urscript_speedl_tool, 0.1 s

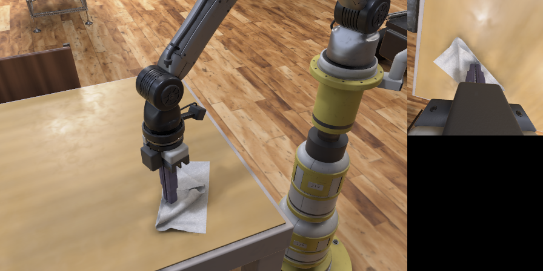R -68 526 476, 0 100 0, -68 0 74, 2. Camera 1312, 0 62 78, 100 1 0

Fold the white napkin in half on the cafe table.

speedl(in_tool([-0.003, -0.064, -0.102, -0.43, 0.08, 0.00]), a=5)
rq_move(241)
